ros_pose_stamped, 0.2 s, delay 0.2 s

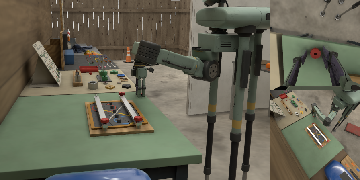R 506 -227 18, 0 0 -100, -16 99 0, 48. Base. Camera 864 1446 428, -19 -96 -22, -98 19 0
pose: {position: {x: 0.5059, y: -0.2266, z: 0.0180}, orientation: {x: -0.080, y: 0.997, z: 0.000, w: 0.001}}
gripper: {position: 0.0483}
base: {forward: 0.0000, left: 0.0000, turn_left: 0.000}

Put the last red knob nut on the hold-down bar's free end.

pose: {position: {x: 0.5059, y: -0.2266, z: 0.0160}, orientation: {x: -0.080, y: 0.997, z: 0.001, w: 0.001}}
gripper: {position: 0.0383}
base: {forward: 0.0001, left: 0.0000, turn_left: 0.000}
